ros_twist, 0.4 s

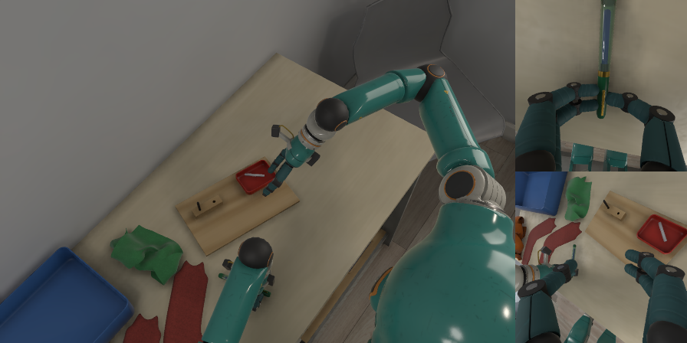R 500 -150 952, 39 46 -80, 21 -89 -41, 69, tips 0 -44 145, 12 42 147, -12 43 147. L 432 60 777, 2 1 -100, 9 -100 0, 7, tips 0 14 129, 12 -11 130, -12 -10 130. Base. Camera 182 417 2010, 29 -46 -84, -88 -48 -4

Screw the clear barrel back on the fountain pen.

right_twist: {linear: {x: 0.000, y: 0.000, z: 0.000}, angular: {x: 0.00, y: 0.00, z: 0.00}}
right_gripper: {position: 0.070}
right_thumb: {thumb_x: 0.000, thumb_y: 0.000, thumb_z: 0.000}
right_index: {index_x: 0.000, index_y: 0.000, index_z: 0.000}
right_middle: {middle_x: 0.000, middle_y: 0.000, middle_z: 0.000}
left_twist: {linear: {x: 0.000, y: 0.000, z: -0.008}, angular: {x: 0.00, y: 0.00, z: 0.00}}
left_gripper: {position: 0.000}
left_thumb: {thumb_x: 0.000, thumb_y: 0.000, thumb_z: 0.000}
left_index: {index_x: 0.000, index_y: 0.000, index_z: 0.000}
left_middle: {middle_x: 0.000, middle_y: -0.002, middle_z: 0.001}
cmd_vel: {linear: {x: 0.000, y: 0.000}, angular: {z: 0.000}}
